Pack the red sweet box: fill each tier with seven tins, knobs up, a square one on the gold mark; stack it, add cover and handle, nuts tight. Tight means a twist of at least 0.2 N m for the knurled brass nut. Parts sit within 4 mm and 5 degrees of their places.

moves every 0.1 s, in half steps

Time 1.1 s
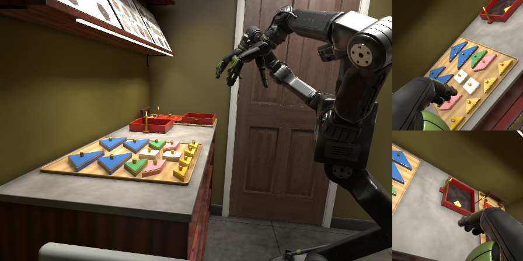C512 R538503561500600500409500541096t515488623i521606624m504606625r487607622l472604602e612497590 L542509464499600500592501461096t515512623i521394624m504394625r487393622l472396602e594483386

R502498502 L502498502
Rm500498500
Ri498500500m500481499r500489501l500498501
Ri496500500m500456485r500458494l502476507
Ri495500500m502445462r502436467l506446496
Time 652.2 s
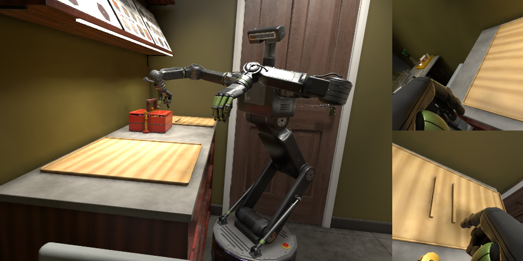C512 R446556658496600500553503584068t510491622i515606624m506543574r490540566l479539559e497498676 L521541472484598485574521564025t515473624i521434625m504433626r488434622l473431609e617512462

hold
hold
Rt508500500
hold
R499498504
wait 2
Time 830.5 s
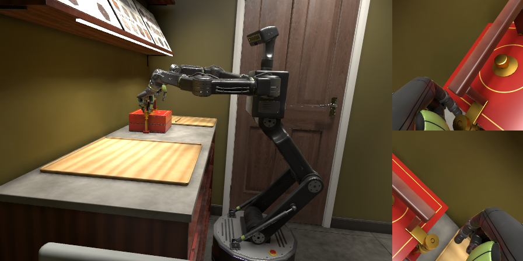C512 R438545663500600500400500491022t515521624i516573625m506543574r490540566l479539559e533499698 L430556596499600499587501451010t515470624i515435625m506456564r490458556l478459552e506514530

L502496498500500500500
hold
Lt500494499i501506499
Lt500498500i500502500
Lt500501500i500499500
Lt500503500i500497500
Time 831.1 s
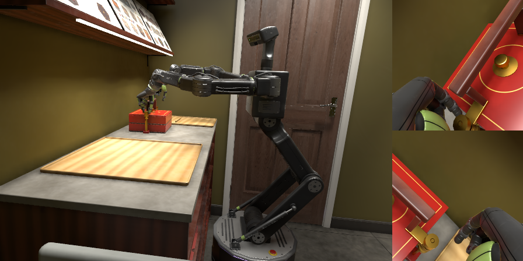C512 R438545663500600500400500491022t515521624i516573625m506543574r490540566l479539559e533499698 L430556596499600499587500451012t516471625i515434626m506456564r490458556l478459552e506514530

Lt500505500i500495500
Lt500507500i500494500m500501505r500501502l500502502
Li500496500m500500506r500502506l500502506
Lm500500506r500500505
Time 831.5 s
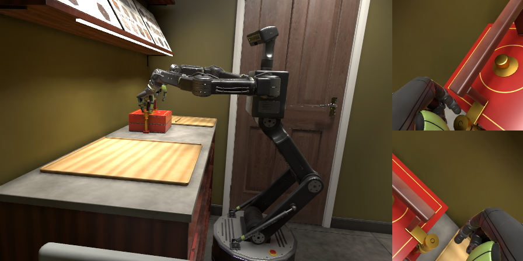C512 R438545663500600500400500491022t515521624i516573625m506543574r490540566l479539559e533499698 L430555596499600499587501451021t516478625i515428625m506457568r490459559l478461554e506514530

Lm500500506r500501503l501500503
Lr500500502l501500502
L504498499500498500500m500500503r500500502
L504500499500490500500r500500502l500500502
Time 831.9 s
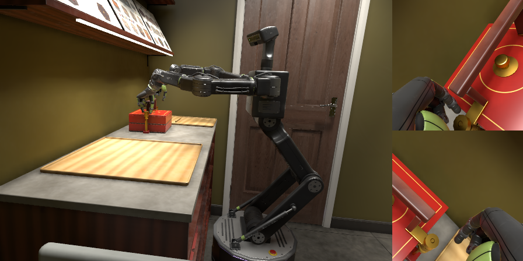C512 R438545663500600500400500491022t515521624i516573625m506543574r490540566l479539559e533499698 L430556596499600499588500452022t516479625i515427625m506457573r490459563l479461558e506514530

L502498498500480500500m500500501r500500502
L502498498500474500500r500500502l500500501
L504498499500474500500r500500502
L504498499500472500500e498488513
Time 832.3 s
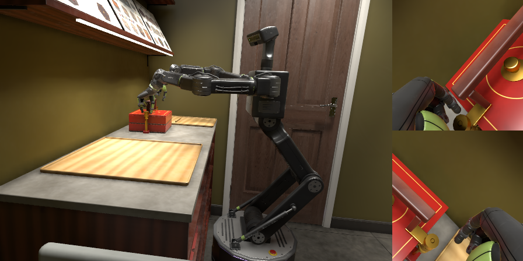C512 R438545663500600500400500491022t515521624i516573625m506543574r490540566l479539559e533499698 L430556596499600499594500467022t516479625i515427625m506457574r490459565l479461559e506514531

L502498498500470500500
L502496500500468502500
L504498499500468500500
L502496500500466500500
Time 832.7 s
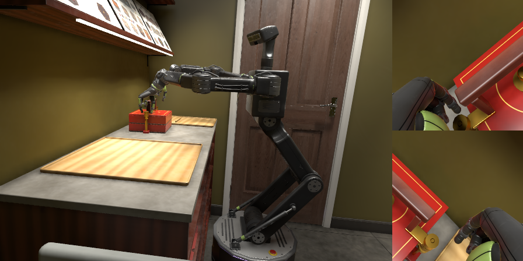C512 R438545663500600500400500491022t515521624i516573625m506543574r490540566l479539559e533498698 L430556596499600500600500490022t516479625i515427625m506457574r490459566l479461559e506511534

L502498498500466500500
L502498498498468500500
L504498499498468500500
L504498499500468500500
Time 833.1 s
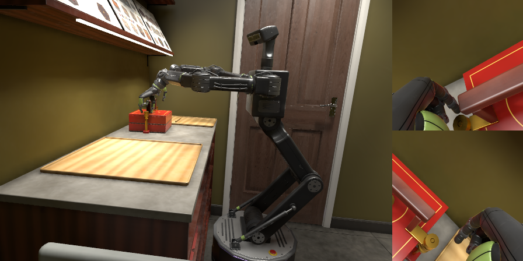C512 R438545663500600500400500491022t515521624i516573625m506543574r490540566l479539559e533498698 L430556596500600499599501515022t516479625i515427625m506457574r490459566l479461559e506511539

L504498497500468500500
L502498498500470500500
L502498498500472500500
L502496498500474500500
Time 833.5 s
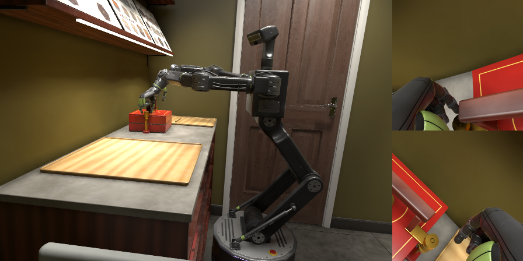C512 R438545663500600500400500491022t515521624i516573625m506543574r490540566l479539559e533498698 L429556596500600499594500535022t516479625i515427625m506457574r490459566l479461559e506510546

L504496497500478500500
L504498497500486500500
hold
hold
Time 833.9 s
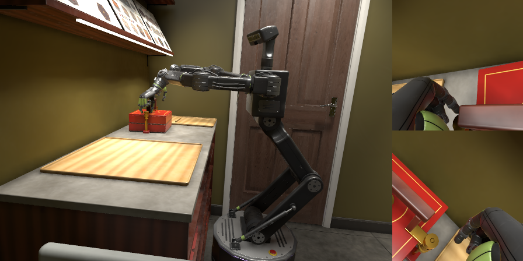C512 R438545663500600500400500491022t515521624i516573625m506543574r490540566l479539559e533498698 L429556596500600499588500547022t516479625i515427625m506457574r490459566l479461559e506510550

Lt500494500i500505500
hold
Lt499494500i499505500
Lt499495500i499505500
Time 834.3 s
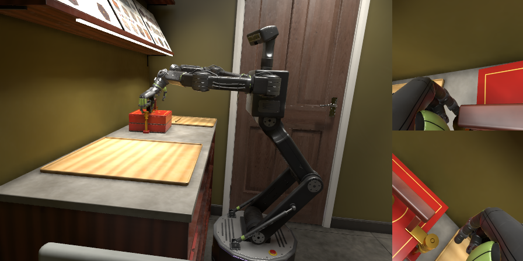C512 R438545663500600500400500491022t515521624i516573625m506543574r490540566l479539559e533498698 L429556595500600499588500547015t515474625i515432626m506457574r490459566l479461559e506510550

Lt500495500i500505500
Lt500495500i500501500
Lt500494498i501507498r500500499
Lt501488496i502513496m500500497r500500497l500499498
L504498497500502500500t502483494i503519494l501500497
L504496497500508500500m500500497r500500497l501499497e499494496
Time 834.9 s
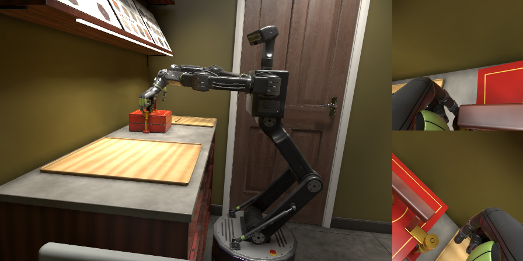C512 R438545663500600500400500491022t515521624i516573625m506543574r490540566l479539559e533498698 L429556596500600499589500546010t515470624i515434625m507457572r490459564l479461558e506510550

L504496497500514502500m500500497r500500497l501499498
L504496497500518502500m500500497l500500498
L504496497500522500500m500500497r500500497l500500498
L502496498500524500500
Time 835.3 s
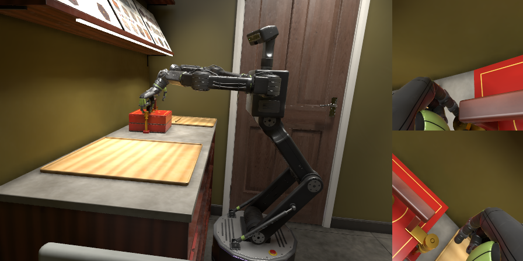C512 R438545663500600500400500491022t515521624i516573625m506543574r490540566l479539559e533498698 L430556595500600499594501535010t516470624i515435625m507456568r490459561l479460555e506510545

L502496498500526500500t499489497i502512497m500500497r500499497l500499498
L502496498502530500500t498494498i501508498m500500497l500499498
L502496500502532500500m500500497r500499498l500499498
L504498497500532500500m500499498r500499498
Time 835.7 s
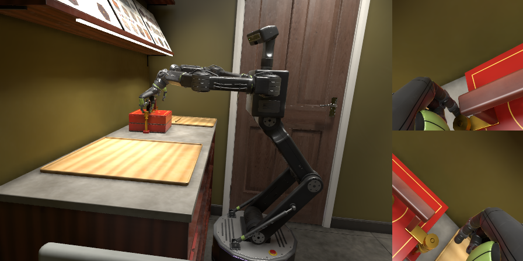C512 R438545663500600500400500491022t515521624i516573625m506543574r490540566l479539559e533498698 L429556596500600499599500514011t516471624i515435625m507456565r490459558l479459552e506511539

L504498497500534500500t499492498
L504496497500534500500
L504496497500534500500
L504498497502532500500e501502482
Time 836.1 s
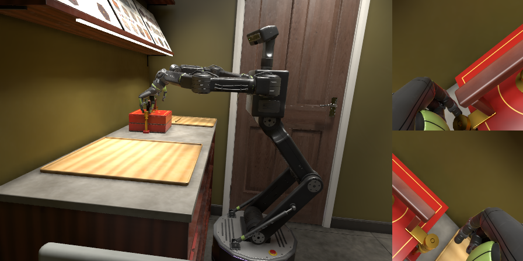C512 R438545663500600500400500491022t515521624i516573625m506543574r490540566l479539559e533498698 L430556596499600498599500489011t516471624i515435625m507456564r490458557l478459552e506512534

L502498498502532500500
L502496498500530500500
L504498497500528500500
L504498497502526500500
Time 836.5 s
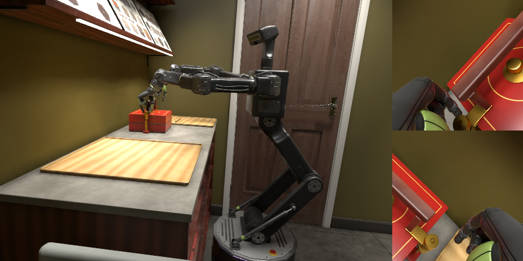C512 R438545663500600500400500491022t515521624i516573625m506543574r490540566l479539559e533498698 L430556596499600499594500467011t516471624i515435625m507456564r490458557l478459552e506513531

L504498497502524500500
L504498499500520502500
L502498500500516502500
hold
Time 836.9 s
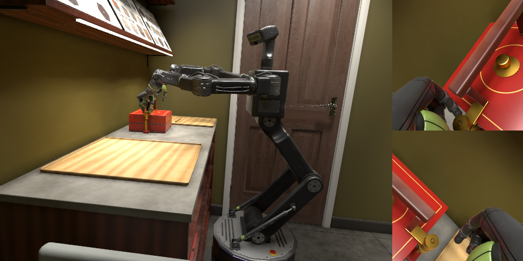C512 R438545663500600500400500491022t515521624i516573625m506543574r490540566l479539559e533498698 L430556596499600499588501453011t516471624i515435625m507456564r490458557l478459552e506514530

hold
L502496500500500500500
hold
Lt499494499i501507499
Lt499497499i500503499
Lt500501500i500499500
L504498497t500502500i500497500
Lt500504500i500495500
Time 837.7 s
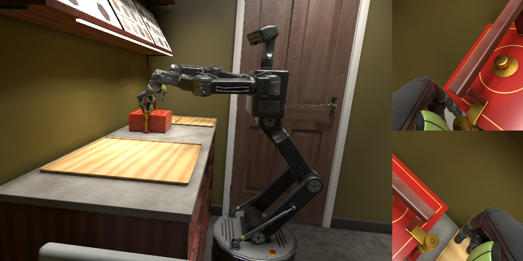C512 R438545663500600500400500491022t515521624i516573625m506543574r490540566l479539559e533498698 L430556596499600500588501452013t516473624i515434625m507456564r490458557l478459552e506514530

Lt500508500i500492500m500500502r500502502l500501502
Lm500500506r500503503l500501504
Lr500501506l500501503
Lm499500506r500500505l501502503
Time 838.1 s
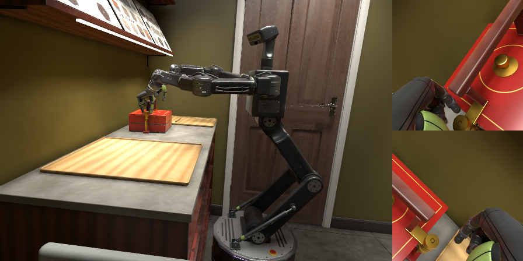C512 R438545663500600500400500491022t515521624i516573625m506543574r490540566l479539559e533498698 L430556596499600500588501452024t515480624i515426625m507456569r490460560l478460555e506514530

Lm499501505r500500503l501502503
Lr500500502
L502496498500498500500m500500502r500500502l500500502
L502494498500492500500
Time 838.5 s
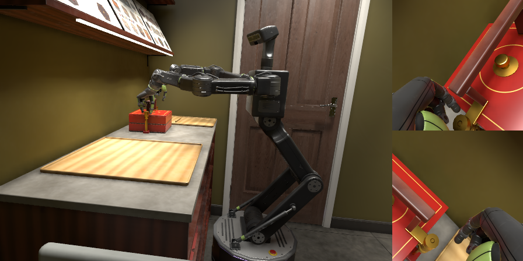C512 R438545663500600500400500491022t515521624i516573625m506543574r490540566l479539559e533498698 L430556596499600500588501452025t515481624i515425625m506457573r490460564l479462558e506514530

L504490499500486500500m500500501r500500502
L504488499500482500500l500499501
L504486497500478500500
L504486497500476500500
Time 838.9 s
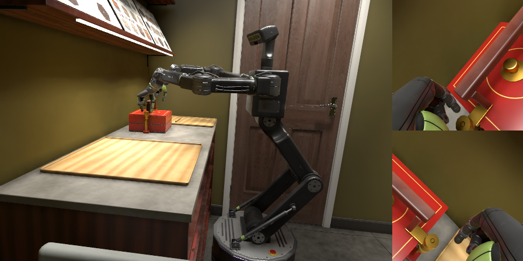C512 R438545663500600500400500491022t515521624i516573625m506543574r490540566l479539559e533498698 L430554596499600500593501464025t515481624i515425625m506457574r490460566l479461559e506512530

L504486497500476500500
Re499502496 L502486498500476500500e499484514
L502486498500472500500
L503486495500470500500
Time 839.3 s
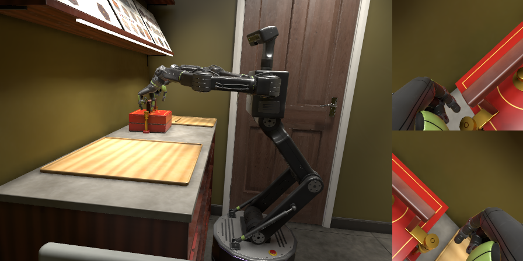C512 R438545663500600500400500491022t515521624i516573625m506543574r490540566l479539559e533498698 L430551596499600500598501483025t515481624i515425625m506457574r490460566l479461559e506509532

L503486495500472500500
L503488495498474500500
L501490496498480500500
L501492496500486500500
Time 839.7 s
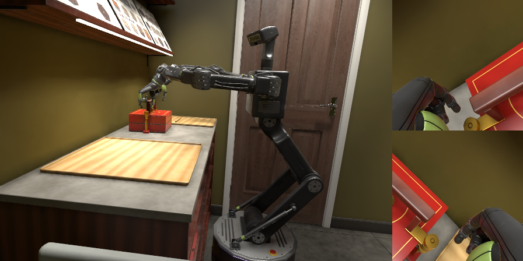C512 R438545663500600500400500491022t515521624i516573625m506543574r490540566l479539559e533498698 L430549595499600499600501502025t515481624i515425625m506457574r490460566l479461559e506507536

L502496498500492500500
hold
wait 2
Li500499500
Lt499506501i501493501m500499508
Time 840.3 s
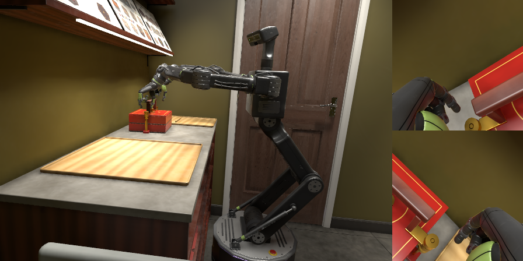C512 R438545663500600500400500491022t515521624i516573625m506543574r490540566l479539559e533498698 L429549595499600499600501505025t515481624i515425625m506457574r490460566l479461559e506507537

Lt499516502i503483502m499492528
Lt500525500i505475500m498465546
Lt500525498i506478498m500443541
Li506486497m501453523
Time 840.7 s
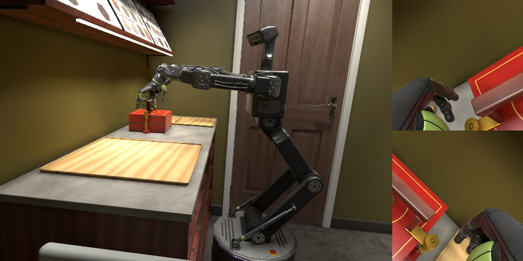C512 R438545663500600500400500491022t515521624i516573625m506543574r490540566l479539559e533498698 L429549595499600499600501505076t515504625i520400626m504427621r490460566l479461559e506507537

Lm502471504
Lm501486499
hold
hold
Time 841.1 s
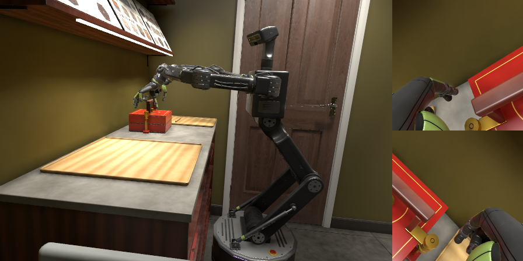C512 R438545663500600500400500491022t515521624i516573625m506543574r490540566l479539559e533498698 L429549595499600499600501505096t515512623i524394624m506395625r490460566l479461559e506507536

Lm500499500
hold
Lt500490501i500505501m500507500
L504498499500498500500t500484501i500512501m500513500
L504500499500494500500t500485501i500513501m500513500
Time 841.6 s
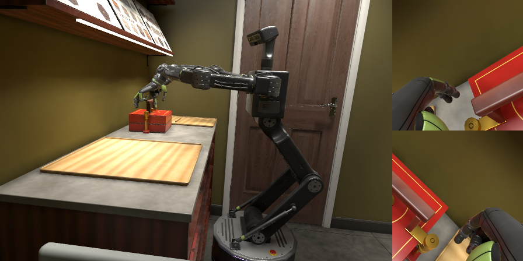C512 R438545663500600500400500491022t515521624i516573625m506543574r490540566l479539559e533498698 L430549595500600499600500506082t515500624i523403626m506403625r490460566l479461559e506507537

L502500500500490500500t500488500i500511500m500513500
L502502500500486500500t500487500i500511500m500512500
L502504500500482500500t500486500i500511500m500512500
L504506501500480500500t500488500i500511500m500512500
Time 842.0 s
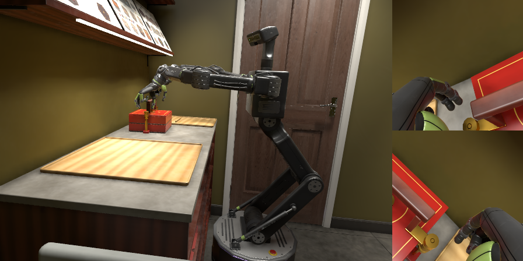C512 R438545663500600500400500491022t515521624i516573625m506543574r490540566l479539559e533498698 L429550595500600499598500517052t515484624i523417626m506418625r490460566l479461559e506507539

L504506501500480500500t500497500i500511500m500510500
L502506500500482502500t500498500i500505500m500505500
L502506500500484502500t500502500m500501500
L502506498500486500500t501496499i500502499m500501499r500500499
